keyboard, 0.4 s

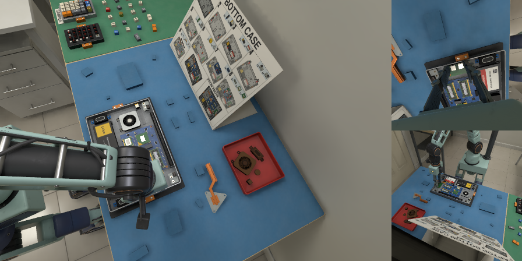R -79 603 54, 1 100 -1, -92 0 -39, 43. Camera 632, 8 92 37, 100 -8 0

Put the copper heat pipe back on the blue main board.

> a1 r2 x5
